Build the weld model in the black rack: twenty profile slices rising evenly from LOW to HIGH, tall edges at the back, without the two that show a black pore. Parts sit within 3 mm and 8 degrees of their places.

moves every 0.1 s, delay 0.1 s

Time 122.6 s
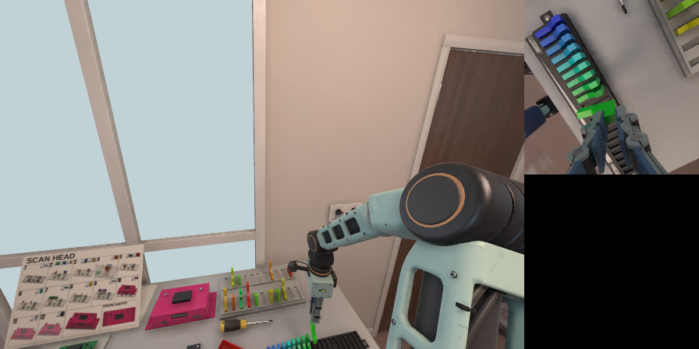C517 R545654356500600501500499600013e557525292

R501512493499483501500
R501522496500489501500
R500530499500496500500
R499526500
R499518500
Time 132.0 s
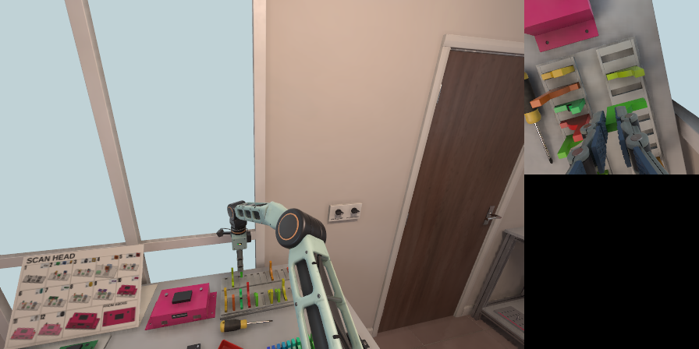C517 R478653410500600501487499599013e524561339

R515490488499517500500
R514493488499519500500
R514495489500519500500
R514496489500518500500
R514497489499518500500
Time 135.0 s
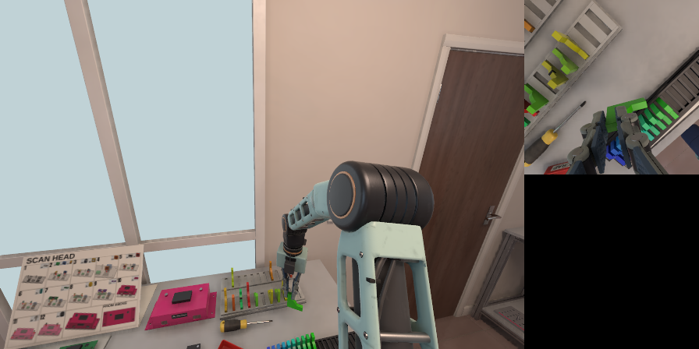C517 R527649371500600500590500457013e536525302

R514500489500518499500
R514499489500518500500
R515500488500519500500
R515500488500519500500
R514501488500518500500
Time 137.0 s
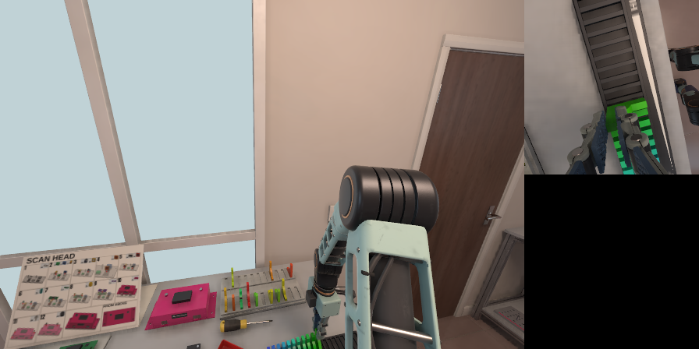C517 R547670355500600500517500401013e540528305

R500501500
hold
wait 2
R501501499500501500500
hold
R501502500
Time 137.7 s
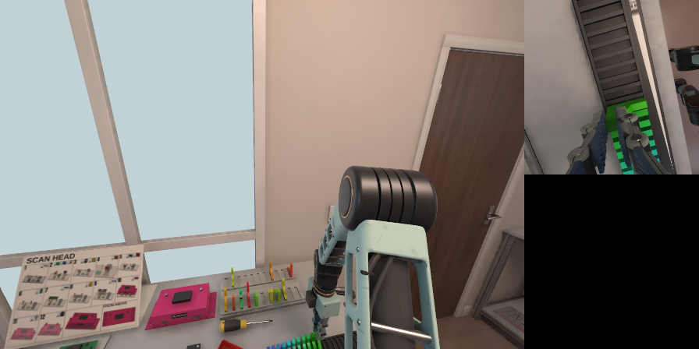C517 R548670355500600500516500401013e541528305

hold
R500502500
hold
R500502500
R500502500
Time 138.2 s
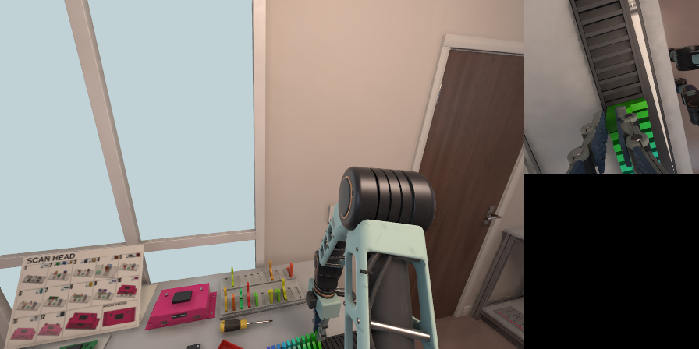C517 R548671355500600500516500401013e541528306

R500503500
hold
R500502499
R500502499
R500502499
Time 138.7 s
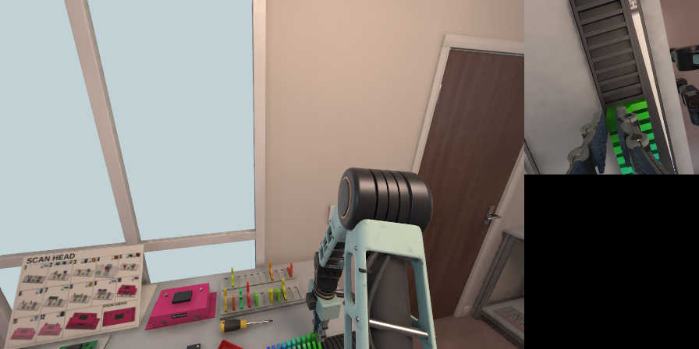C517 R548672355500600500516500401013e541529307

R500502499
hold
hold
R500500500
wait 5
R500500499500500500514
hold
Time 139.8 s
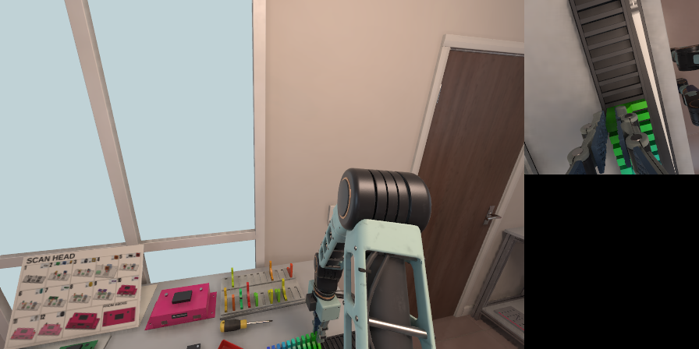C517 R548673355500600500516500401013e541529307

hold
hold
hold
hold
R500495501
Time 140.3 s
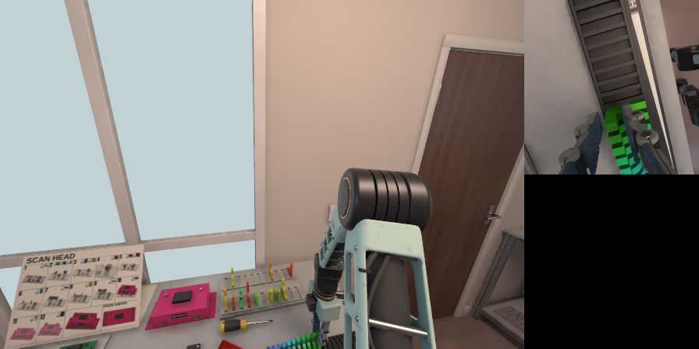C517 R548673355500600500516500401027e541529307

R500489501
R499481501
R495476503
R482478510
R470484518
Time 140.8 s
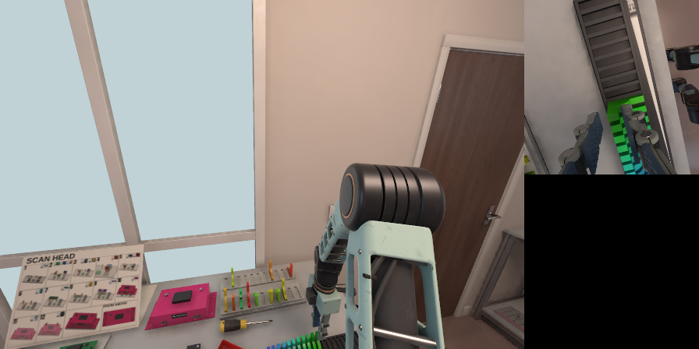C517 R546664356500600500516500401027e538525301

R464492524
R462498526500499500500
R461500526
R461500525
R461500525
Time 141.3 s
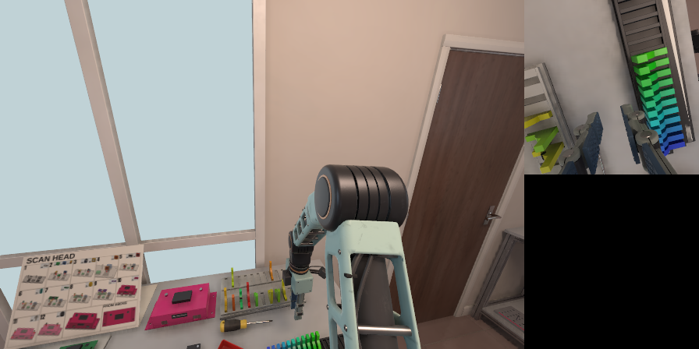C517 R526661369500600500517500401027e529529308

R461499525
R461499525
R461500524
R461502523500499500500
R463504522e487517518
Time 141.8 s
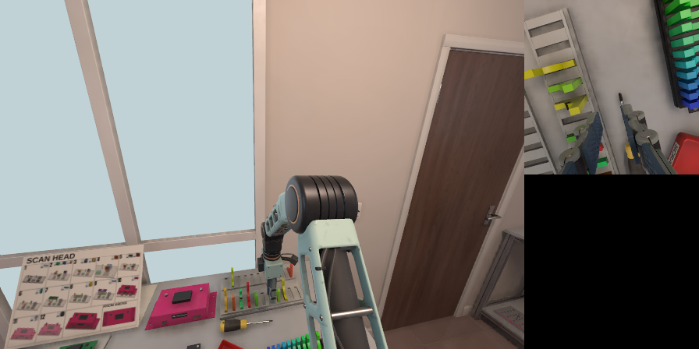C517 R504660383501600500517499402027e519536318

R473513517
R484522511501500501500
R493523505
R497518502
R500511500
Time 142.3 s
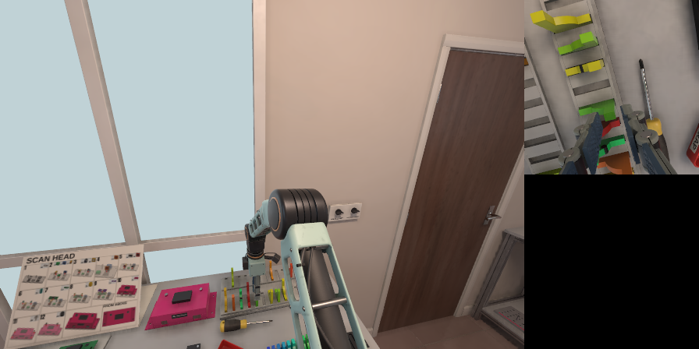C517 R494669390501600499518499402027e516544325

R501506500
R501503500
R501502500
hold
hold
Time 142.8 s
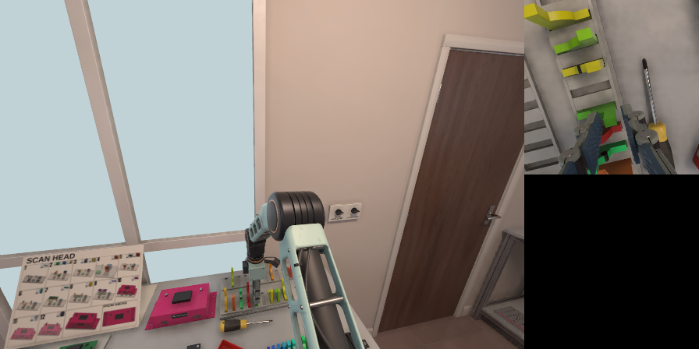C517 R494672390500600500518500402027e515545326

hold
R500500500500500500482
hold
hold
hold
hold
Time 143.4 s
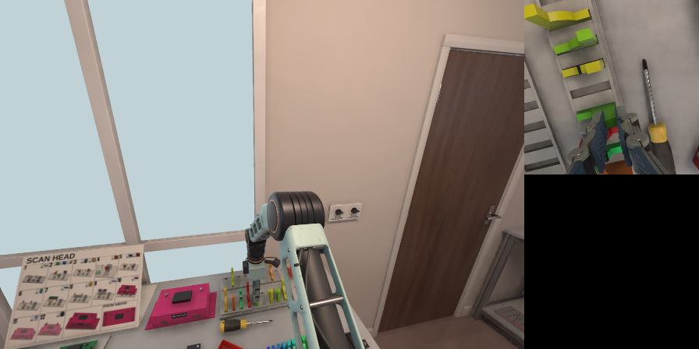C517 R494672390500600500518500402013e515545326

R500500500500500500495
hold
hold
R499495500
R499488500
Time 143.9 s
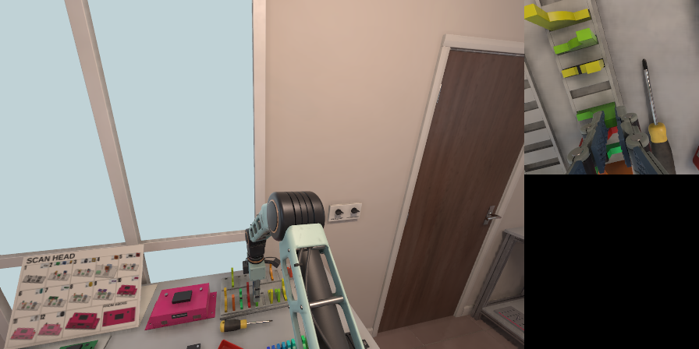C517 R494672390500600500518500402013e515545326

R500480500500496500500
R502476499500492500500
R505475497500487500500
R508478495499483500500
R510482494499481500500
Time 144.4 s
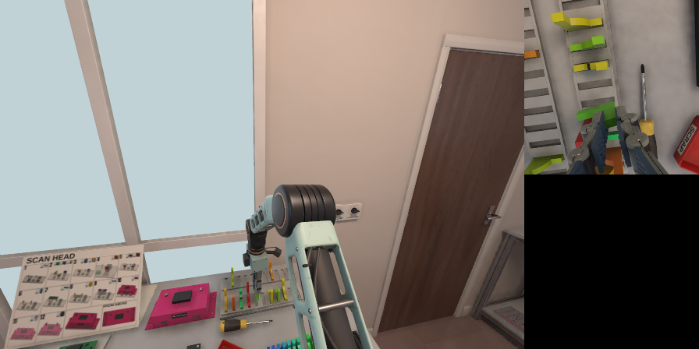C517 R496659388500600500536500407013e519538320

R511485494500481500500
R512488493500481500500
R511491493499481500500
R512493494499481500500
R513494493500481500500
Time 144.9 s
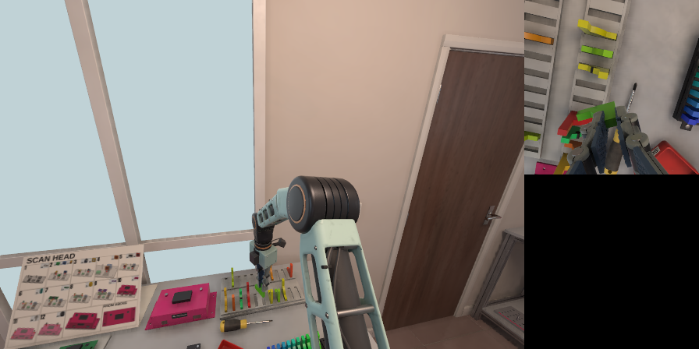C517 R502653385500600500568500426013e525534315

R513495493500482500500
R513496493500482500500
R513498493499481500500
R513498493499481500500
R513498493500482500500
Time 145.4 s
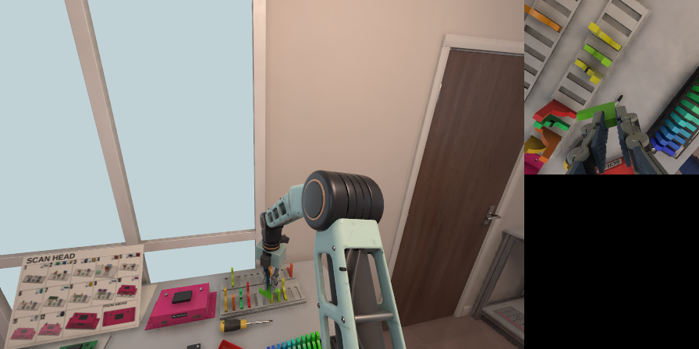C517 R509651380500600500589500455013e531531312

R512498492500481500500
R513499492500481500500e513497494
R513499493500481500500
R514499493500481500500
R513499493500482500500
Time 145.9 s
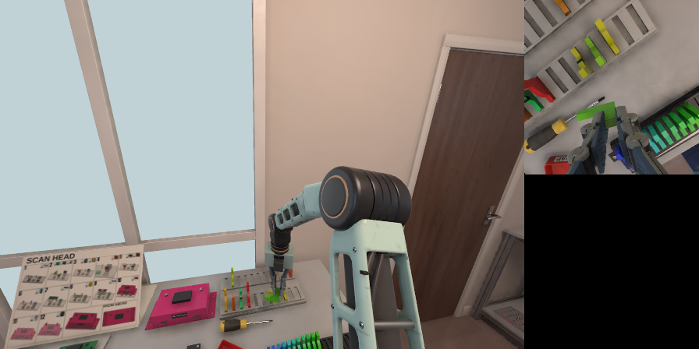C517 R517650376500600500599500490013e537529308

R513500493500482500500
R513501493500481500500
R513501492499481499500
R512500493499482499500
R513500493500482500500
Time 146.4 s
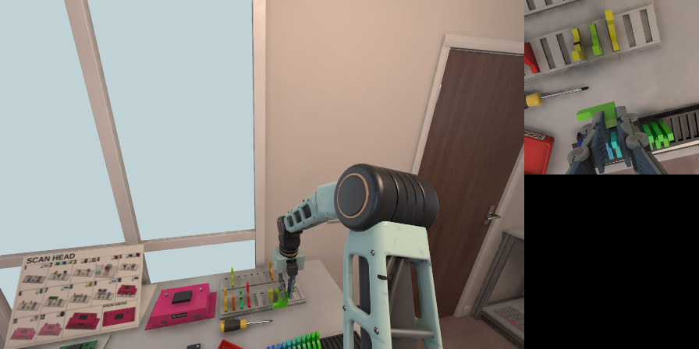C517 R524651372501600500597499525013e541528305

R513500492500481500500
R513499492500481500500
R513499493500481500500
R512500492500481500500
R512500492500481500500
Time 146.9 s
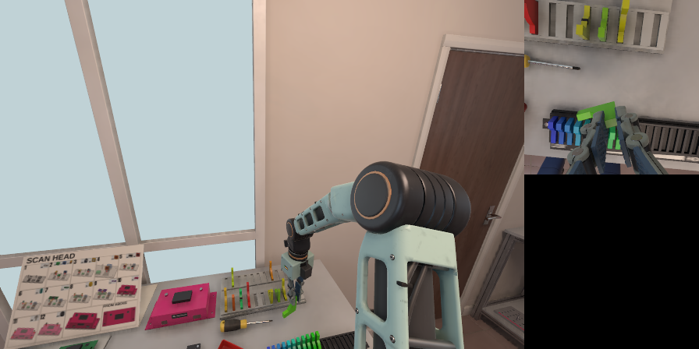C517 R531650368500600500581500558013e546526300

R513500492500481500500
R513500492499481500500
R513500492499482500500e512500493
R513500493500482500500
R513500493500481500500
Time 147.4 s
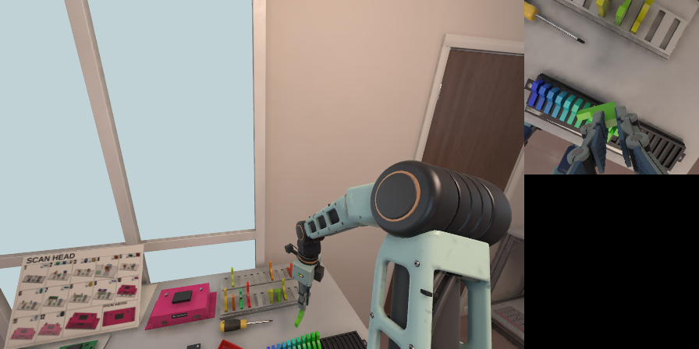C517 R538650363500600500555500583013e551525296

R513500492500481500500
R513501492500481500500
R512502493500481500500
R512502493500482500500
R512503493500481500500
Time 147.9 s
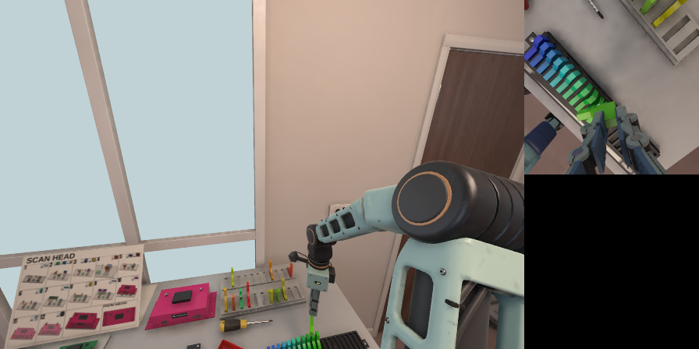C517 R545651359500600500522500597013e555525292

R513503492500481500500
R512505493500481500500
R511511494500481500500
R510518495499483500500
R506526497500489499500
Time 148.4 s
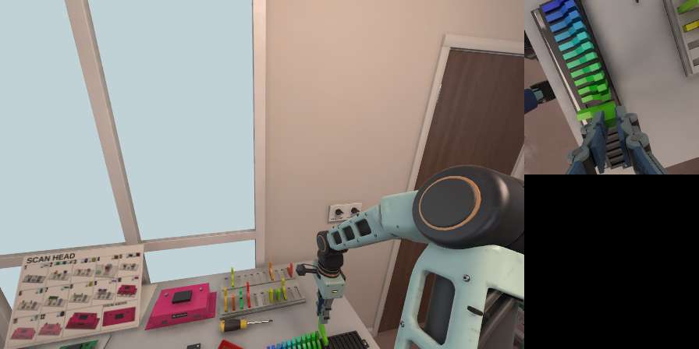C517 R552656356499600500487500599013e561527292

R502531499
R500527499
R500518499
R500510499
R500506500500500500500
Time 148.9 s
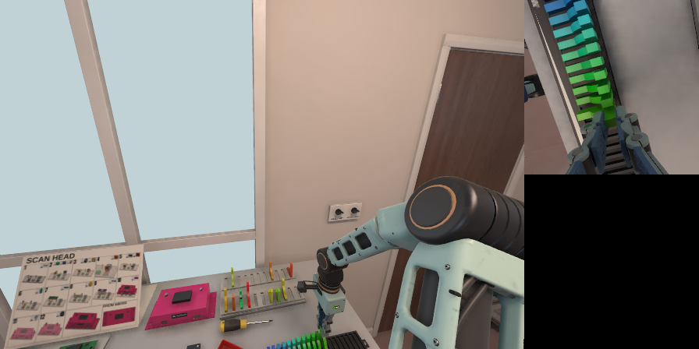C517 R552668356500600500483500599013e564532299

R500503501
R500502500
hold
R500500500
hold
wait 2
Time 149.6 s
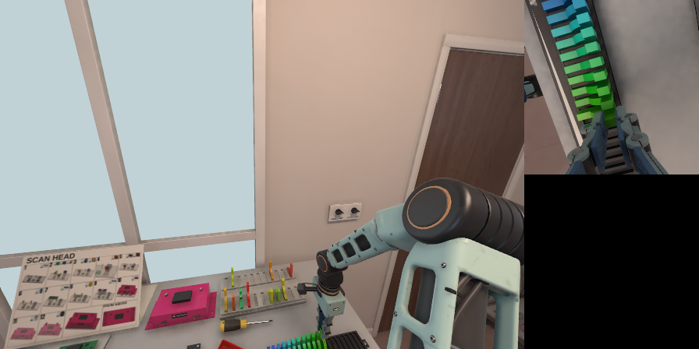C517 R552669356500600500483500599013e564533300

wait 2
R501501500
R501502500
R500503500
hold
R500502500
R500502500
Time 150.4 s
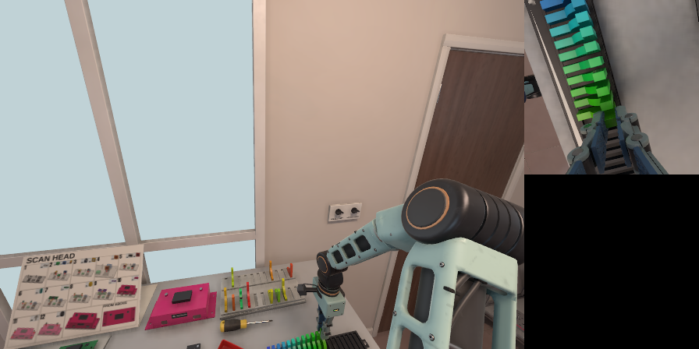C517 R553670356500600500483500599013e565533301

R501503500
hold
R500502500
R500502500
R500502500500499500500
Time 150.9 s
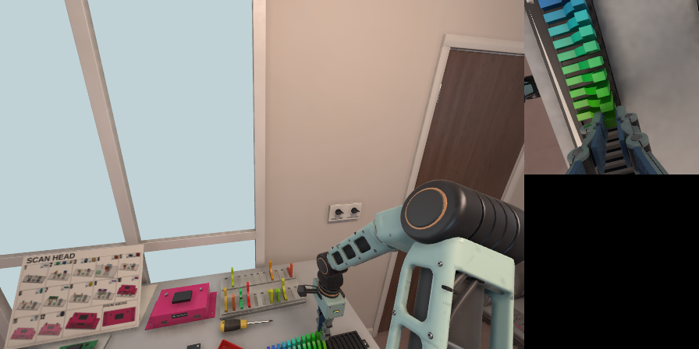C517 R553672356500600500483500599013e565534301

hold
hold
hold
R500501500500500500515
R500501500500500500514
R500500500
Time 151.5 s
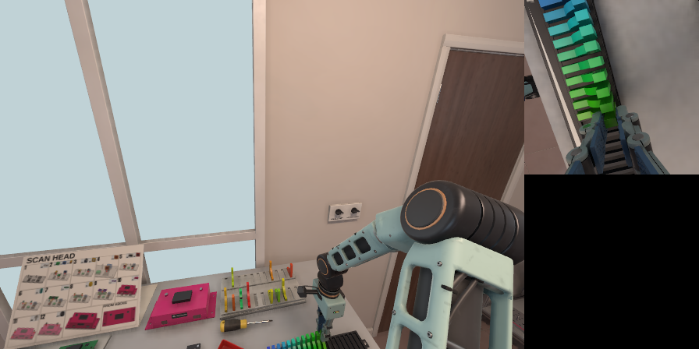C517 R553672356500600500483500598028e565534302

hold
hold
hold
R500495500
R500489500
R500481499
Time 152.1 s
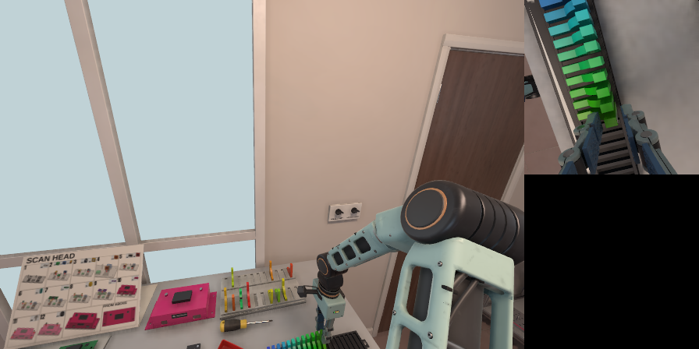C517 R552671356500600500482500598027e565533300

R498476501e498490486
R489478512
R480484523
R472492531
R470498534
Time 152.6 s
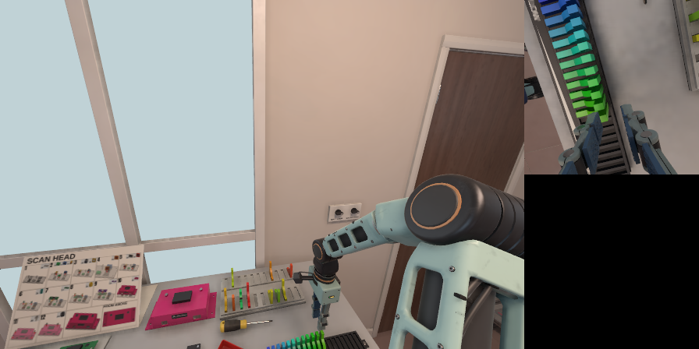C517 R548661361500600501483499598027e562531298

R470500534
R469500535
R468499534
R468500534
R468502533
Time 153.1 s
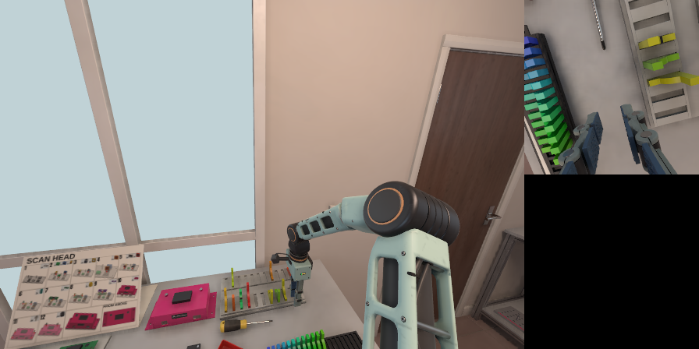C517 R529660381500600500482500598027e555541317

R470505531
R478513523
R488521513
R495522506
R499517501e503509506
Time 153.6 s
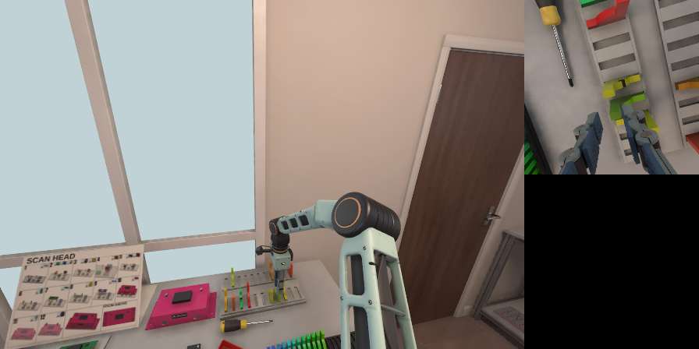C517 R518666393500600499482501598027e550549327

R501510499
R501506499
R501503500
R501502500
R501501500
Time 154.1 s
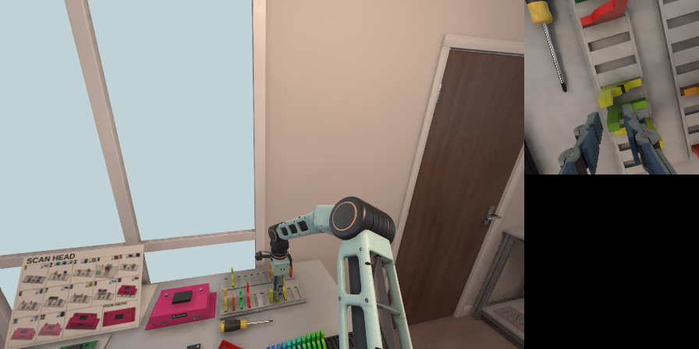C517 R518671394500600500482500598027e551552329

hold
hold
R500500500500499500482
hold
R500500500500500500500
hold
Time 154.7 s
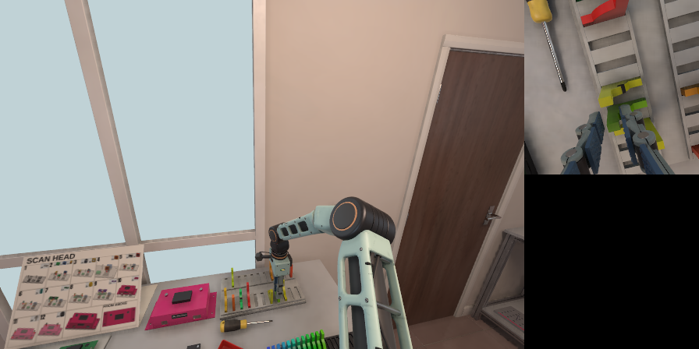C517 R518672394500600500482500598014e551552329

hold
hold
R500500501500500500495
hold
R500500500
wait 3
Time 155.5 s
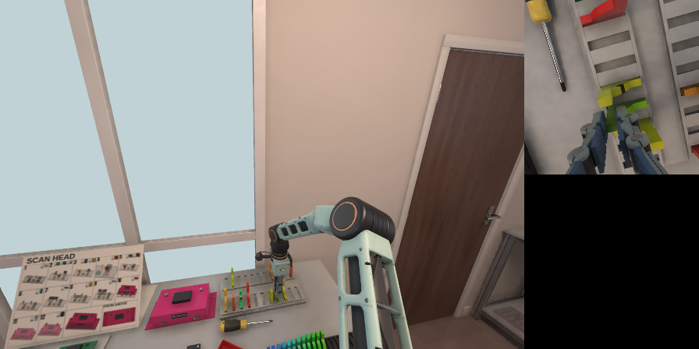C517 R518672394500600500482500598013e551552329

hold
R500494500
R500488500
R500479500
R500472500
R501466501500502500500
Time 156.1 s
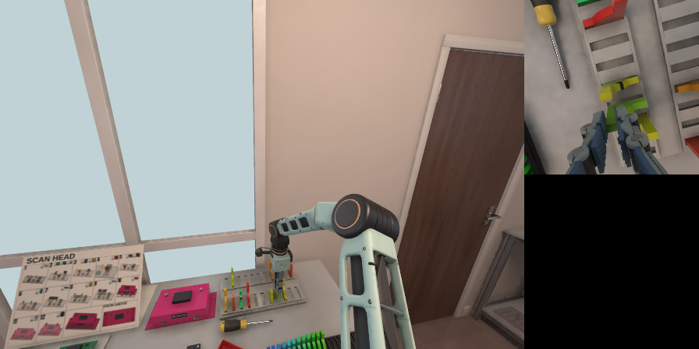C517 R518663394500600501482499598013e551548326

R501466500500506500500
R503474498499512500500
R505484495499516500500
R507493493500518500500
R509496492500519500500
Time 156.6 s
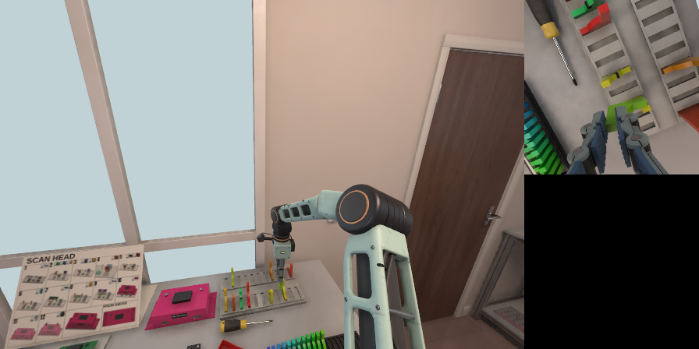C517 R520651392500600500505500600013e549541320

R509497492500519500500
R508498492499518500500
R509500492499518500500
R509500492500519500500
R509499491500519499500
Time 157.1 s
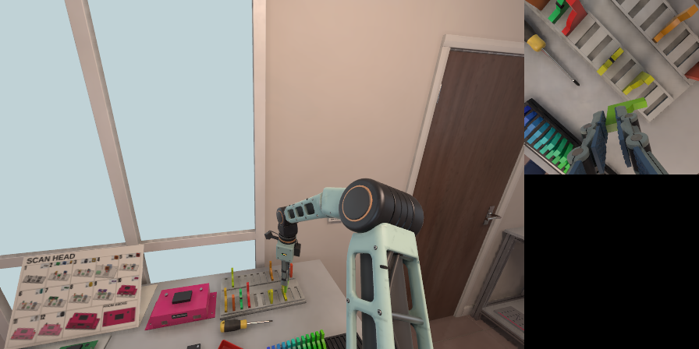C517 R525650387500600500540500592013e548536315

R507499491500518500500
R508500492500518500500
R509500492500519500500e501496493
R509500492500519500500
R508500492500518500500
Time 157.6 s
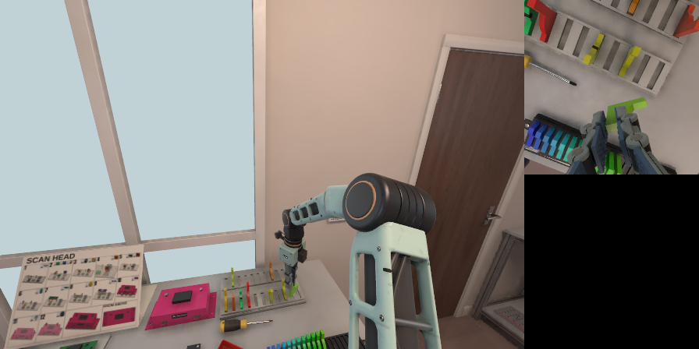C517 R529650383500600501570500572013e547533311

R508500491499518500500
R508500492499518500500
R509500492500519500500
R509500492500519500500
R508499493500518500500
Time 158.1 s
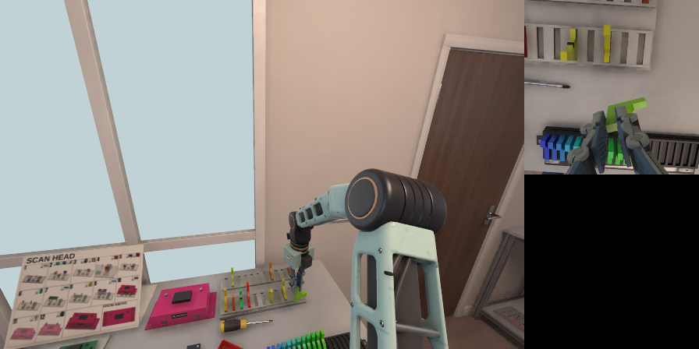C517 R534650378500600500591500542013e546530307

R508500493500518499500
R508500492500519499500
R508500491500519500500
R509500492500518500500
R509500493499518500500
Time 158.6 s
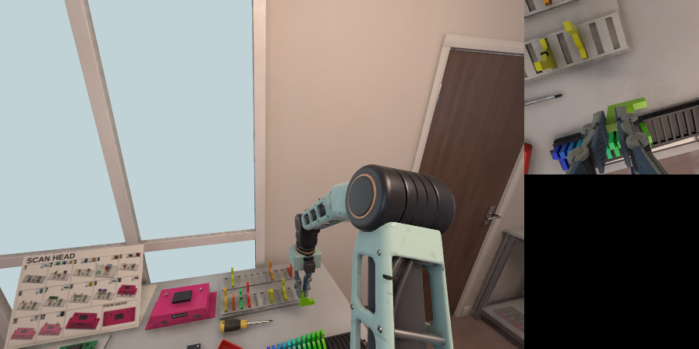C517 R538650374501600501600499508013e544527304

R508500492499519500500
R508500491500519500500
R508500492500518500500
R509500493500518500500
R509500493500519500500
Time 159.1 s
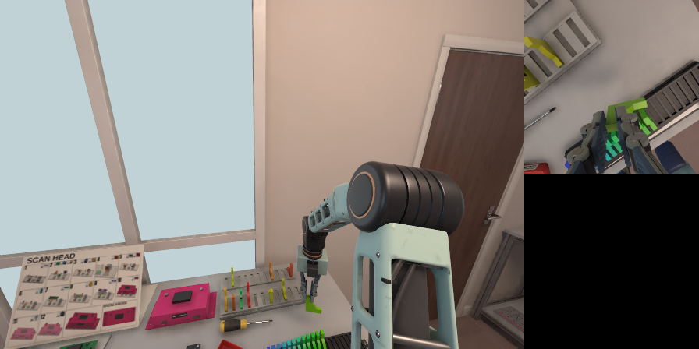C517 R542650370500600500597500476013e543526301

R509500491500519500500
R509500491500518500500
R508500492500518500500
R509500492500519500500
R508499492500519500500
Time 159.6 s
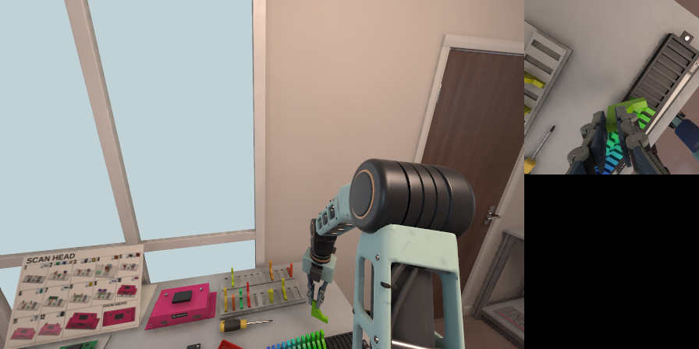C517 R547650365500600500580500440013e541524298

R508499492500518499500
R507500492499518499500
R507501492499519500500
R508500493500519500500
R508500493500518500500
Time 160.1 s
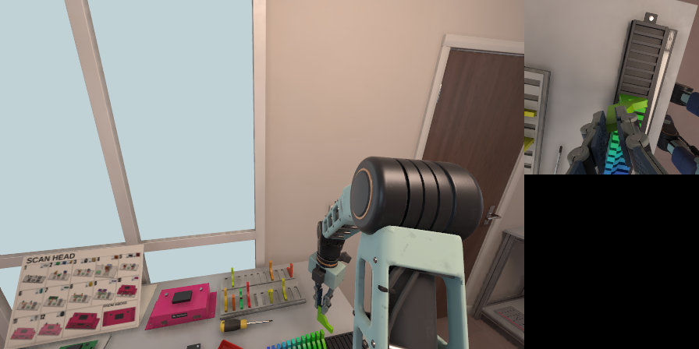C517 R551650361500600500554500416013e540523295

R508500492500518500500
R508501492500518500500
R508504492500518500500
R506513494500516500500e505502504
R505522496500513500500
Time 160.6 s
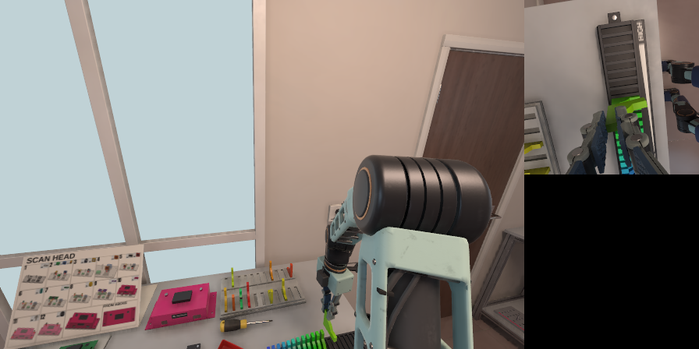C517 R555653357500600500523500403013e540522295

R503529499500507500500
R500532500
R500526500
R500518499
R500510499
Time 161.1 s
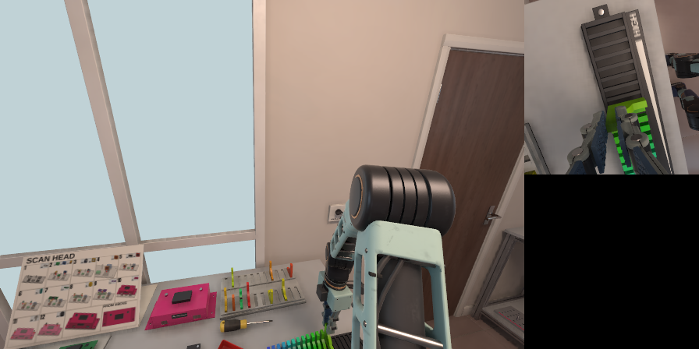C517 R556667357500600500517500401013e543528304

R500505500
R500502500
R500502500
hold
hold
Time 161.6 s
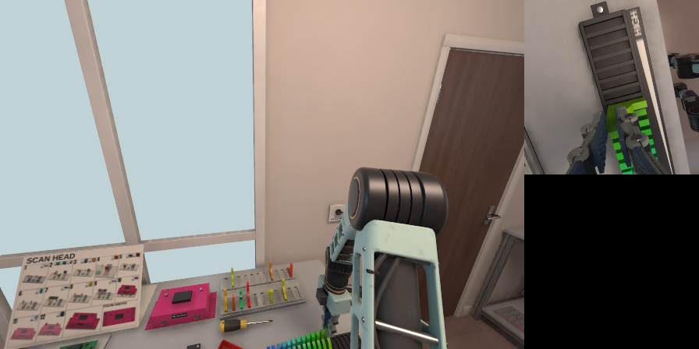C517 R556669357500600500517500401013e544528305

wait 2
R500500501501500500500
R501501501
hold
R500502500
hold
